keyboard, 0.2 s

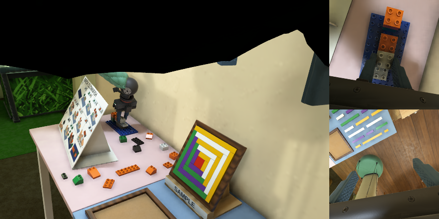R 94 54 248, 0 100 0, 35 0 -93, 110. L -186 614 1354, -20 94 28, 81 0 58, 30. Base. Camera 672, 2 38 93, 100 -6 0

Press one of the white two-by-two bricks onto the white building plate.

R> s1 L> f5 x30
